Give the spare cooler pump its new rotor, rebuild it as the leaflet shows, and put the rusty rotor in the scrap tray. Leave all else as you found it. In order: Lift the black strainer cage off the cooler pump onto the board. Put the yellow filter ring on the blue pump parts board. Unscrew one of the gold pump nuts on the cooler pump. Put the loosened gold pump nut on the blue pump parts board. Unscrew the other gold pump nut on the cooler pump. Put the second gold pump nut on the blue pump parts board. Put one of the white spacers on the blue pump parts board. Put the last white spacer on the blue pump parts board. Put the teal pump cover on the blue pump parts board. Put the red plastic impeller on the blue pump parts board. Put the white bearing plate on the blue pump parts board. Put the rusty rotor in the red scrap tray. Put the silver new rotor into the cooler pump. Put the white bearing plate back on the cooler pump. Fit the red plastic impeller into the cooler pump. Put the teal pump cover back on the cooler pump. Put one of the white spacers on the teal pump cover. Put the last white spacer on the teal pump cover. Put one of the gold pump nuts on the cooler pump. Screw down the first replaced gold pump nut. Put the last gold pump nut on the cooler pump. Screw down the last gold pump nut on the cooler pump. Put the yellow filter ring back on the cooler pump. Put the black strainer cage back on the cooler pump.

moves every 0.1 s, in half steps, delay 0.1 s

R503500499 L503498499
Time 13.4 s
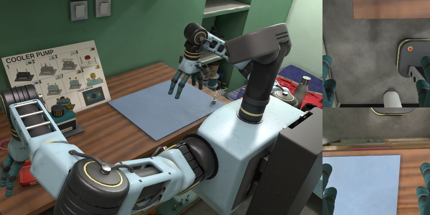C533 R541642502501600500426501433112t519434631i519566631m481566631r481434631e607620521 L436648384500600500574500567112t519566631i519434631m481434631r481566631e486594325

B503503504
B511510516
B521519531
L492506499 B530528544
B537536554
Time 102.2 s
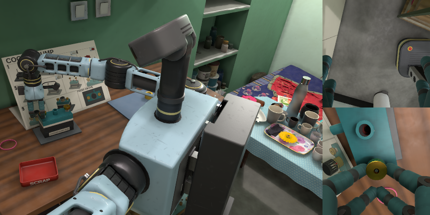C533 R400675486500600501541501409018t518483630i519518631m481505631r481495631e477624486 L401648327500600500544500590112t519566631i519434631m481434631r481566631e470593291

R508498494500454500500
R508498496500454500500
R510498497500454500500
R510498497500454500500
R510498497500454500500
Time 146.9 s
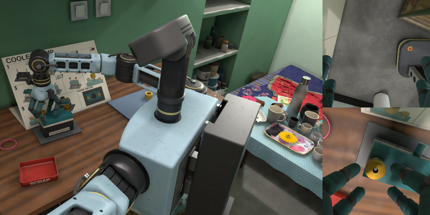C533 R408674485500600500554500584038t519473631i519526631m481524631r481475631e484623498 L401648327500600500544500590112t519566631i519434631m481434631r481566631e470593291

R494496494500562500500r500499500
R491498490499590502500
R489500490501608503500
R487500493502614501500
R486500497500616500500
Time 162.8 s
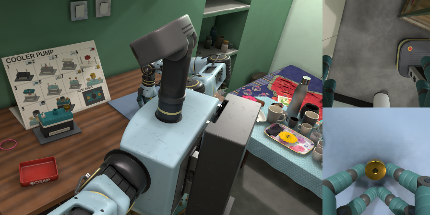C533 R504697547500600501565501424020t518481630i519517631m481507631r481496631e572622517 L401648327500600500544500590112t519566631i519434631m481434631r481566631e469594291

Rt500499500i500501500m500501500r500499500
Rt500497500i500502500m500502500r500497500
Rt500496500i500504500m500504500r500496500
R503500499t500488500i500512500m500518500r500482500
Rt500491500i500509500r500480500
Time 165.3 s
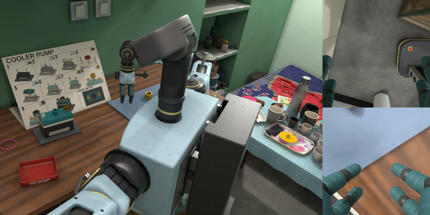C533 R479676532500600501514501401039t518473631i519527631m481527631r481472631e556624523 L401648327500600500544500590112t519566631i519434631m481434631r481566631e469593291

R441480462500542500500
R439480462499542502500
R439480462499542502500e439494506
R441480462499540502500e436494501
R441478462500540500500
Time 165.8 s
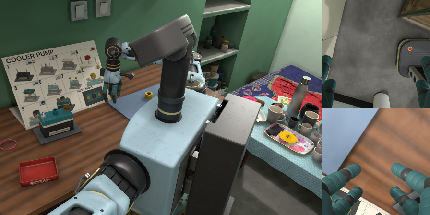C533 R467672524501600501484501401039t518473631i519527631m481527631r481472631e542625525 L401648327500600500544500590112t519566631i519434631m481434631r481566631e469593291

R441478462500540500500
R439478462501542503500
R439480462501542503500
R440480460501542503500
R440480460499542502500
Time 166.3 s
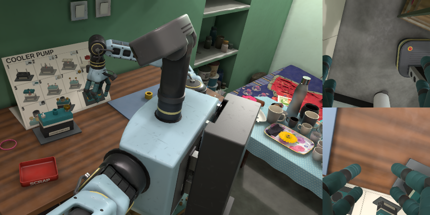C533 R451667515501600501451501413039t518473631i519527631m481527631r481472631e527624524 L401648327500600500544500590112t519566631i519434631m481434631r481566631e469593291

R443480463499540502500
R448484467499540502500
R454488469499540502500
R456494469500538500500
R451508464502532501500
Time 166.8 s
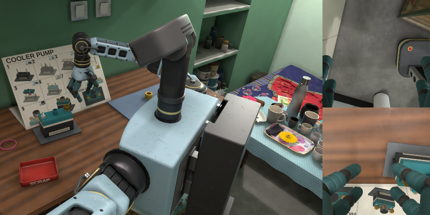C533 R439663507501600500426501433039t518473631i519527631m481527631r481472631e513623521 L401648327500600500544500590112t519566631i519434631m481434631r481566631e470593291

R443524457501524503500
R446534455501516503500
R456534461499512502500
R475526474
R489514488
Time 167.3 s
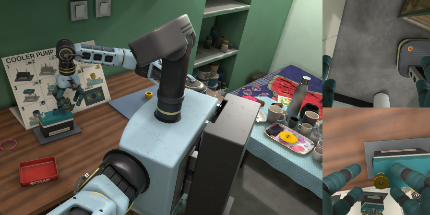C533 R427669499501600501416501445039t518473631i519527631m481527631r481472631e502625514 L401648327500600500544500590112t519566631i519434631m481434631r481566631e470593291

hold
hold
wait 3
R504500501
hold
R506500502
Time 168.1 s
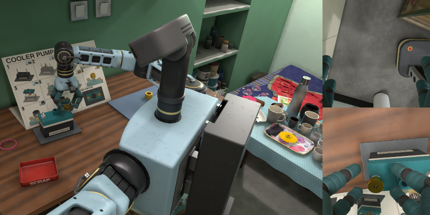C533 R426670498501600500416501446039t518473631i519527631m481527631r481472631e500625514 L401648327500600500544500590112t519566631i519434631m481434631r481566631e470593291

hold
hold
hold
R502504501
R502510501
R502518501
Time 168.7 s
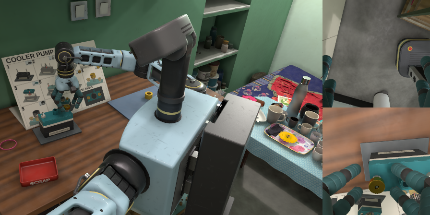C533 R426671498501600500416501446039t518473631i519527631m481527631r481472631e501626514 L401648327500600500544500590112t519566631i519434631m481434631r481566631e470593291

R502522501
R502520501
R502518501
hold
hold
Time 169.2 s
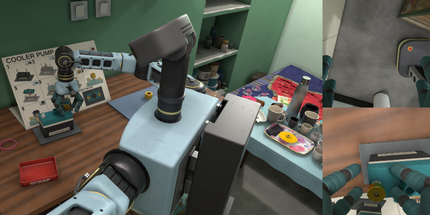C533 R426675498501600500416501446039t518473631i519527631m481527631r481472631e501627514 L401648327500600500544500590112t519566631i519434631m481434631r481566631e470593291

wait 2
Rt500504500i500495500m500496500r500505500
hold
Rt500504500i500495500m500496500r500506500
R502500501t500504500i500495500m500496500r500506500
Rt500504500i500495500m500496500r500506500
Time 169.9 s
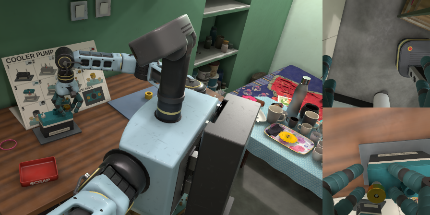C533 R426675498501600500416501446031t518476631i519523631m481524631r481477631e501628514 L401648327500600500544500590112t519566631i519434631m481434631r481566631e470593291

Rt500504500i500495500m500496500r500506500
Rt500504500i500495500m500496500r500501500
Rt500504500i500495500m500496500
Rt500504500i500495500m500501500
Rt500504500i500495500
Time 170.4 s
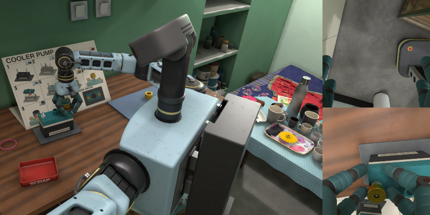C533 R426675498501600500416501446018t518482631i519516631m481520631r481480632e501628514 L401648327500600500544500590112t519566631i519434631m481434631r481566631e470593291

Rt500504500i500495500
Rt500504500i500495500
Rt500504500i500495500
Rt500504500i500495500
Rt500504500i500495500
